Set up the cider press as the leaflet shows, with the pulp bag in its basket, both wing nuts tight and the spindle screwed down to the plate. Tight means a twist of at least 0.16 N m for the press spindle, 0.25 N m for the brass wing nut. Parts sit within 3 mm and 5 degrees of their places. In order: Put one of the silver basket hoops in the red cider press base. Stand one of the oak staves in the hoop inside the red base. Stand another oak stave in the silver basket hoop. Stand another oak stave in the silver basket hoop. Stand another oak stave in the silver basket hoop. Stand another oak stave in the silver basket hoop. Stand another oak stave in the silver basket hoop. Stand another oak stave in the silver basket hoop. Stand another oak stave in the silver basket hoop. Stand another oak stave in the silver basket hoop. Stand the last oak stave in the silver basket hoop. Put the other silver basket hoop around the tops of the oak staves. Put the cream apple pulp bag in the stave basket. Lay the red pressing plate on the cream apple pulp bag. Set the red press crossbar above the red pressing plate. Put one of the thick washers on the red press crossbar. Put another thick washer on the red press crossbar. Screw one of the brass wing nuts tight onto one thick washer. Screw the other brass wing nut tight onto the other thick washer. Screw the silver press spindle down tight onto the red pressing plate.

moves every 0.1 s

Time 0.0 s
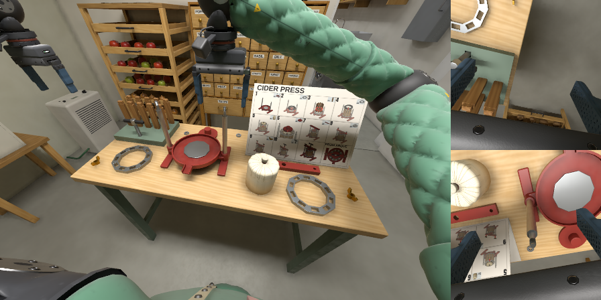C543 R497549347500600500402500518110e614540341 L356552379500600500402500517110e310538268

R501499499 L501498498
R501498498 L500497498
R501495498e497499502 L500494498e501489501
R501490499e496495502 L501491498
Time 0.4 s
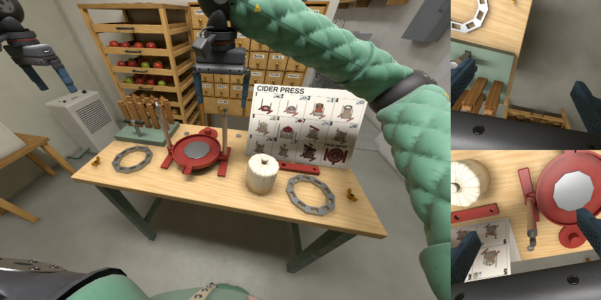C543 R497550347500600500402500518110e614541341 L356553379500600500402500517110e310538268

R501487499e497490501 L501486497e501481501
R501484498e497488501 L501484497e501478501
R501479498e497483501 L500479498e501472501
R501477498e497481502 L500476498e502469501
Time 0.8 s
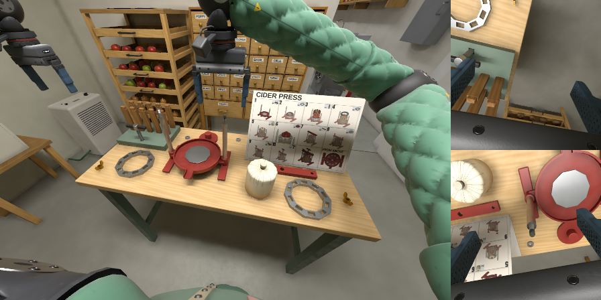C543 R497549347500600500402500518110e614541341 L356552379500600500402500517110e310539268

R501474499e497479502 L501473498e502466500
R501472499e496478502 L501471498e502464500
R501471499e496477502 L501471498e502464500
R501476498e497479502 L501476497e502469501
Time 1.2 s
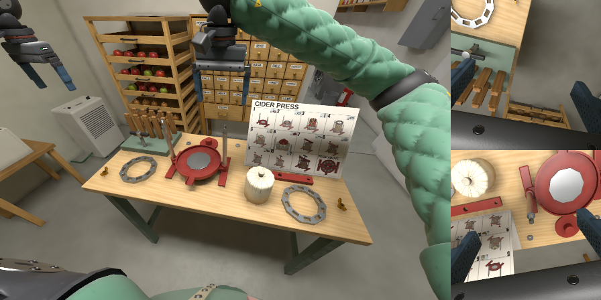C543 R497548347500600500402500518110e614540341 L356551379500600500402500517110e311537268

R501477498e497480502 L501477497e502470501
R501476499e497481502 L500476498e502470501
R501477499e496482502 L500477498e502471501
R501479499e497483502 L501479498e502472501
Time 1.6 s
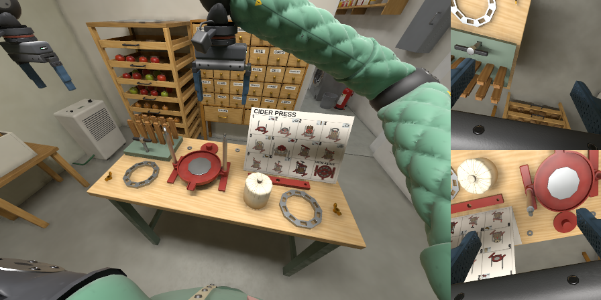C543 R497547347500600500402500518110e614540341 L356550379500600500402500517110e311537267

R501480498e497484502 L501480498e501473501
R501478498e497482502 L501478497e501471501
R501477499e497480502 L501476497e502470501
R501478499e497482502 L501477497e502470501
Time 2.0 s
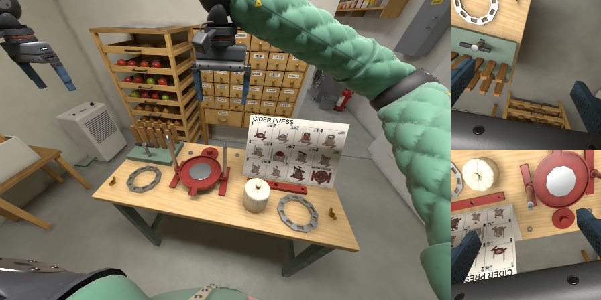C543 R497548347500600500402500518110e614539341 L356551378500600500402500517110e311536267

R501478498e496482502 L501478498e502471501
R501481498e496484502 L501480498e501474502
R501479499e497483502 L500479498e501472501
R501477499e497481502 L500477498e502469501
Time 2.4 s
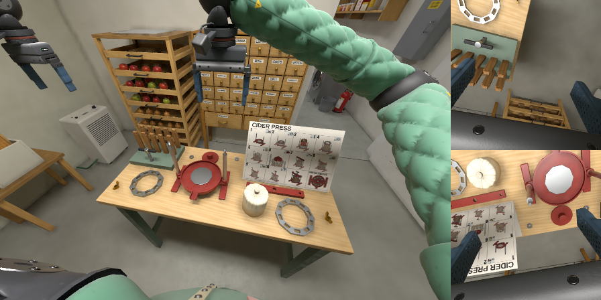C543 R497548347500600500402500518110e614541341 L356551379500600500402500517110e311538267

R501476498e496481502 L501476497e502468501
R501477498e496482502 L501477497e502469501
R501479498e496482502 L501478497e502470501
R501479498e496482502 L501478497e502470501
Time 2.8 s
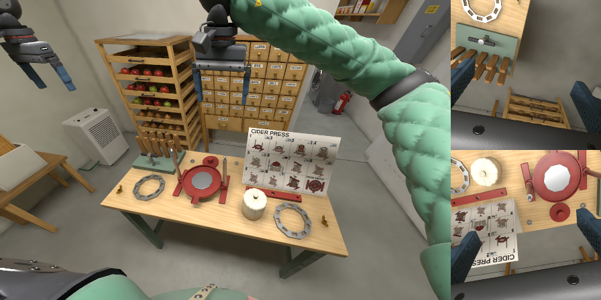C543 R497548346500600500402500518110e614540341 L356551378500600500402500517110e311537267

R501479499e497483502 L501479498e502472501
R501480499e496484502 L500480498e502472501
R501482498e496486502 L500482497e502474501
R501482498e496486502 L501481497e502474501
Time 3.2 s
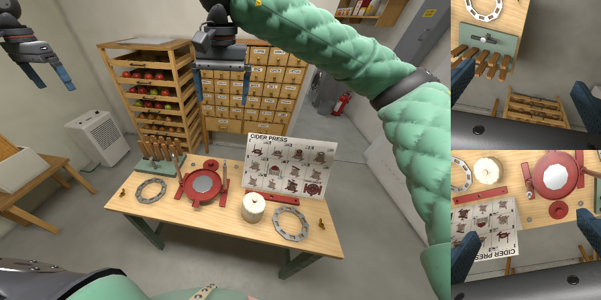C543 R497547346500600500402500518110e614540340 L356550378500600500402500517110e311537267

R501482498e496486502 L501482497e502474501
R501483498e496487502 L501483497e502474501
R501483498e496488502 L501483497e501475501
R501481498e496485502 L501480498e502472502
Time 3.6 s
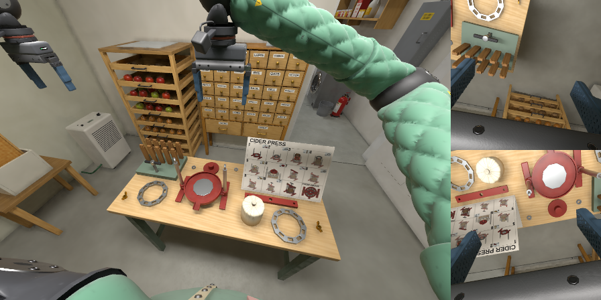C543 R497548346500600500402500518110e614540340 L356550378500600500402500517110e311537267

R501481499e497484502 L500480498e502472501
R501482498e497486502 L501482497e502473501
R501481498e496486502 L501482497e502473501
R501482498e496487502 L501482497e502473501
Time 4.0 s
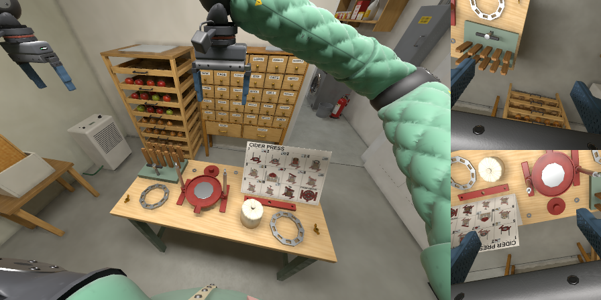C543 R497547346500600500402500518110e614539340 L356550378500600500402500517110e311537267

R501484499e497488502 L501483497e501475501
R501487498e497488502 L501486497e501479502
R501490498e497492502 L500490497e501481502
R501495498 L500495497e501485500
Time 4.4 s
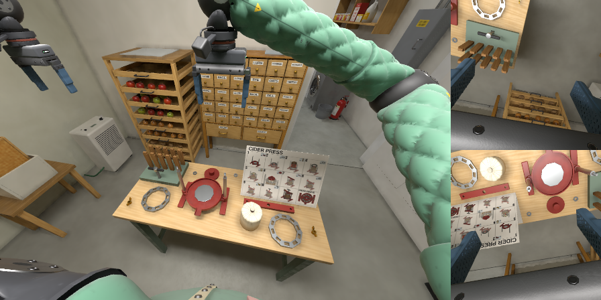C543 R497550346500600500402500518110e615540340 L356552378500600500402500517110e310539267

Le502486501
hold
hold
hold
R503499498 L501500496500500500497
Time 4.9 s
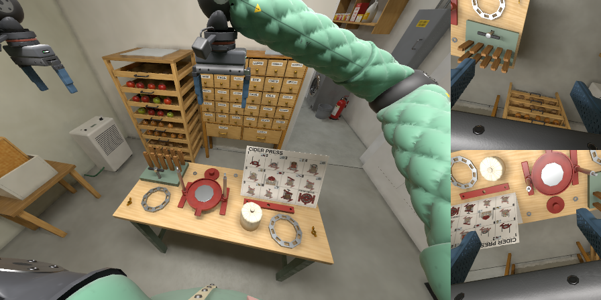C543 R497550346500600500402500518110e615540340 L356552378500600500402500517110e311539267

R510506498e511496495 L503511492500499500500
R518514497e524486487 L506524489
R521516497e527483484 L508527489500499500496e500555512
R518514498e521488487 L506523490500498500500e502537506
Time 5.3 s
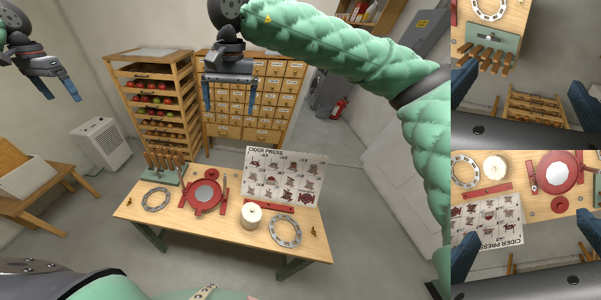C543 R502554346500600500402500518110e624535335 L357559376500600500401500516103e310560272

R515511498e516490489 L505519490e501514496
R515511497e515491490 L505518490e498506494
R515511497e513492490 L506516491500499500500e499503495
R517512498e515494489 L506519491500498500496e500507494
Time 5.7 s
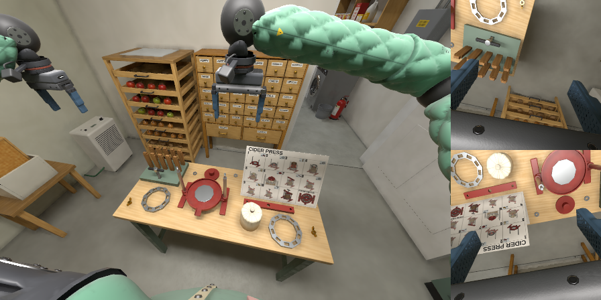C543 R509561345500600500402500518110e632530329 L359569373500600500401500514103e311570270

R524520497e521507488 L508531488500498500500e501519492
R533529497e528520485 L510544484500498500497e503533489
R539534497e532528482 L513551483500497500500e505540487
R539533497e532526480 L514550484500497500496
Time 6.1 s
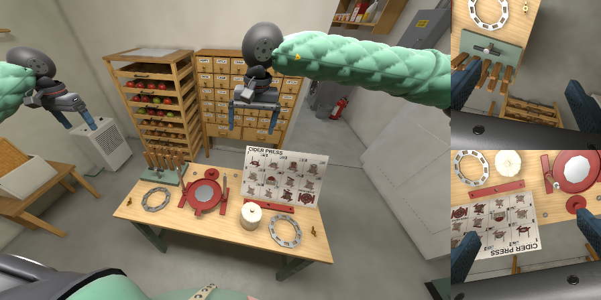C543 R520571345500600500402500518110e645536322 L362584368500600500401500511096e312586265

R538533497 L515550486500497500500
R537533496 L516551487500497500497
R537533496 L516550489500497500500
R537534497 L517550491500497500497e500505488
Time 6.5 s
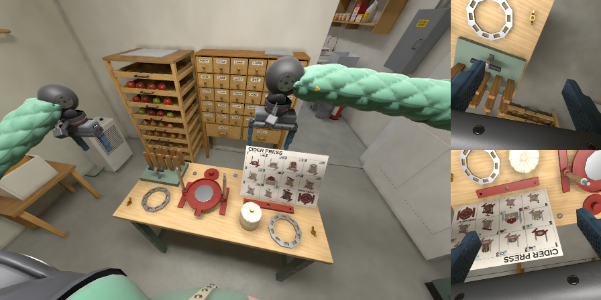C543 R535586344500600500402500518110e658546310 L368607363500600500400500506089e315602258

R537534498 L519551493500497500500e491478489
R538534497 L520552495500496500500e487461494
R538533496 L520550496500496500500e491468503
R538533497 L521549497500497500495
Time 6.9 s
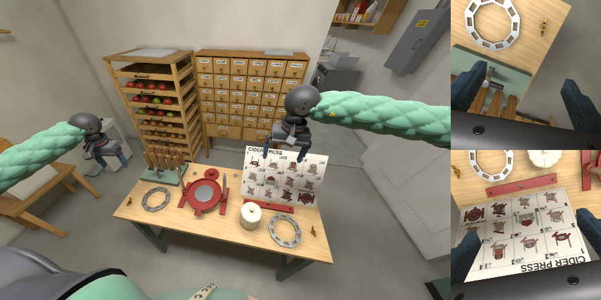C543 R553603344500600500402500518110e670556297 L377633361499600500400499500086e311593254

R535532497 L522549499500497500500
R532528497 L522550500501497500497
R525522498e513509479 L521550499501497499500
R518515498e507504487 L520549498500497499500
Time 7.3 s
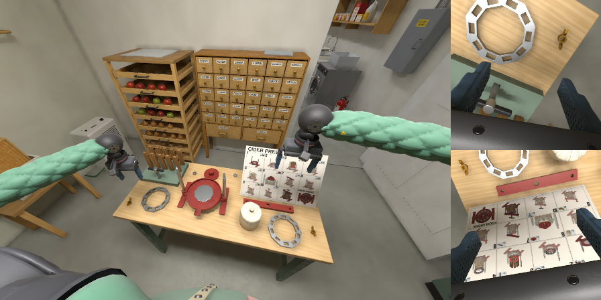C543 R566616343500600500402500518110e677561284 L386655361499600500400499496078e311591260

R509507498 L520549499500496500500
L521548499501497500495
L521546499501497499500
R501498498 L520543499501497500500
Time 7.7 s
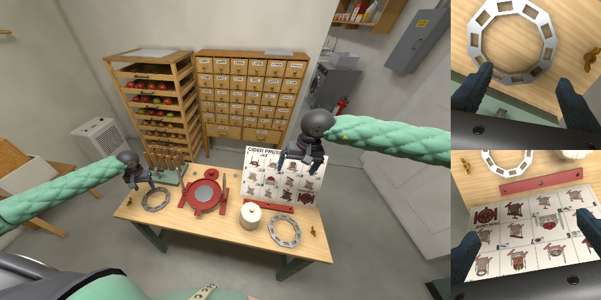C543 R568618343500600500402500518110e679562282 L394677361500600499400500490073e317608262

L516533499501498500500
L512523499
L506511499500499500500
L502502498500499500503
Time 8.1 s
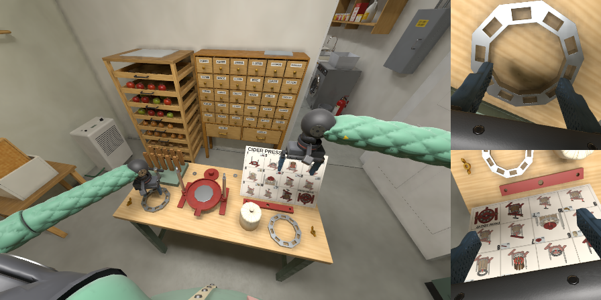C543 R568618343500600500402500518110e679562282 L399689361500600500401500488073e322619262

hold
R501499499 L500498499
L500498499500500500496
hold
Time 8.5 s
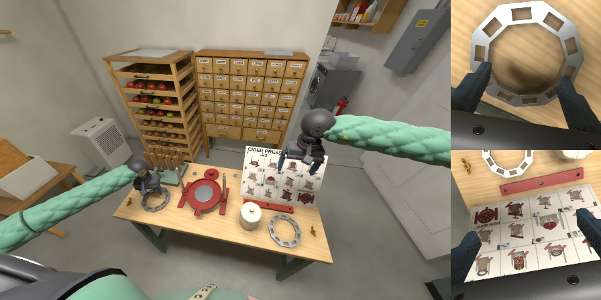C543 R568618343500600500402500518110e679562282 L399689361500600500401500488074e322619262

hold
hold
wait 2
R501498497 L501497498
hold
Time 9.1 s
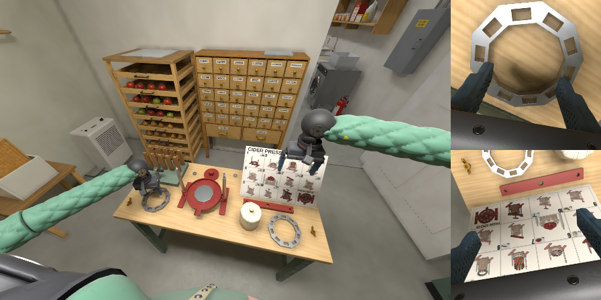C543 R568618342500600500402500518110e679562282 L399688361500600500401500488072e322619262

hold
hold
hold
Le497492510
Le492480515
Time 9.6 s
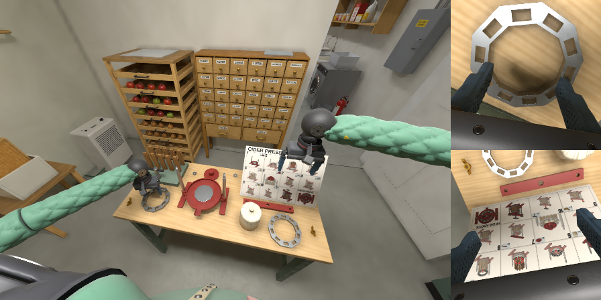C543 R568618342500600500402500518110e679562282 L399688361500600500401500488072e321616263

Le492477517
Le494479515
Le496481515
Le497483514
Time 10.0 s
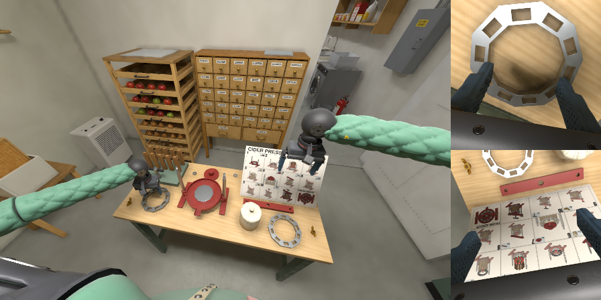C543 R568617342500600500402500518110e679562282 L399688361500600500401500488072e317605269

Le498485514
Le498487512
Le499489511
Le500490511
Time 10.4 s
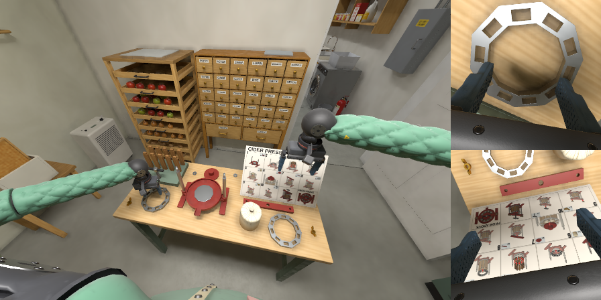C543 R568617342500600500402500518110e679562282 L399688361500600500401500488072e316596274

Le500490511
L500498498e500491510
Le501493510
Le501494509
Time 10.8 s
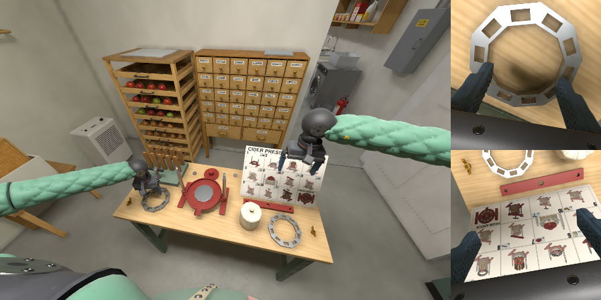C543 R568617342500600500402500518110e679562282 L399688361500600500401500488072e315590277

Le501495508
Le501495508
Le502496509
Le502496509
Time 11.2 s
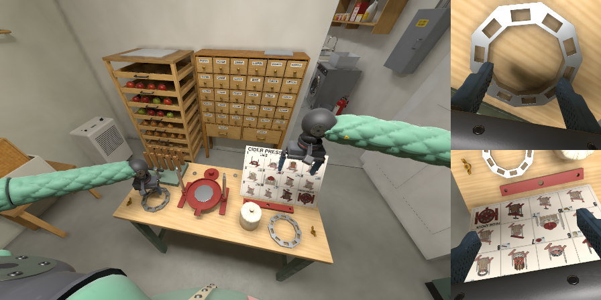C543 R568617342500600500402500518110e679562282 L399688361500600500401500488072e315585280

Le502495509
Le503496510
hold
Le502497508
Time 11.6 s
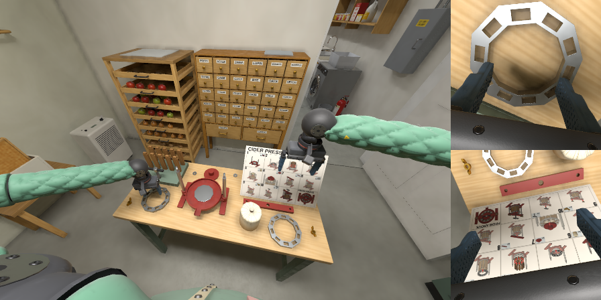C543 R568617342500600500402500518110e679562282 L399688361500600500401500488072e315582282

R501498499
Le502495509
hold
Le503497509
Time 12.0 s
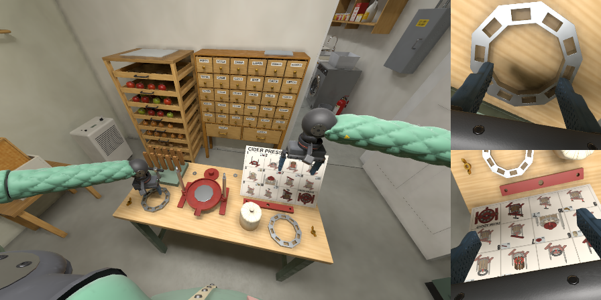C543 R568617342500600500402500518110e679562282 L399688361500600500401500488072e315579284

Le503495510
hold
Le502496508
hold
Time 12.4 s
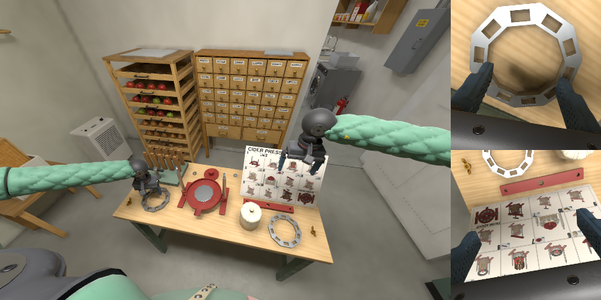C543 R568617342500600500402500518110e679562282 L399688360500600500401500488072e315576286

Le503495510
hold
Le503496509
hold
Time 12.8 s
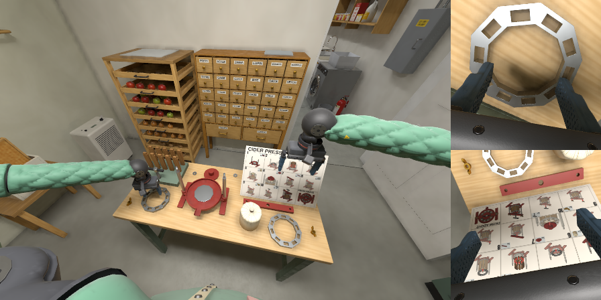C543 R568617342500600500402500518110e679562282 L399688361500600500401500488072e315573287

Le504495511
hold
Le503496509
Le504494511
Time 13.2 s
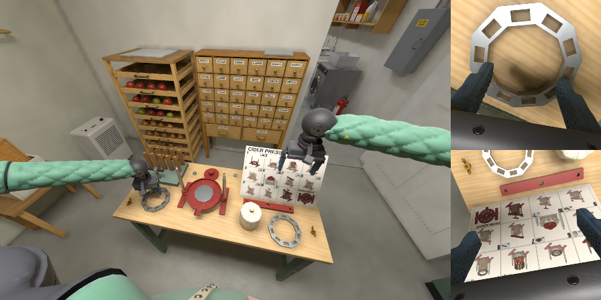C543 R568617342500600500402500518110e679562282 L399688360500600500401500488072e316570289

hold
Le504494511
hold
Le503493510
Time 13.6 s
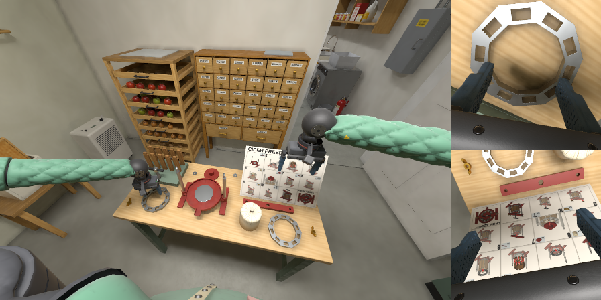C543 R568617342500600500402500518110e679562281 L399688361500600500401500488072e316567291

Le505492513
hold
Le505494512
hold
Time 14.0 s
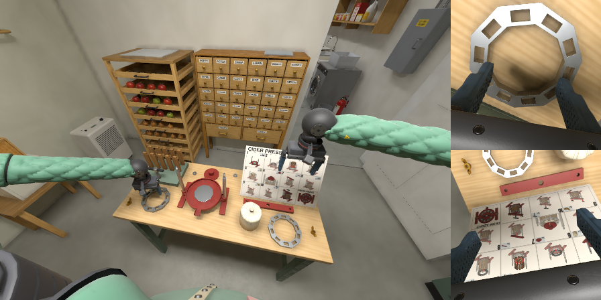C543 R568617342500600500402500518110e679562282 L399688361500600500401500488072e317564293

hold
hold
hold
L500510500
L500521500
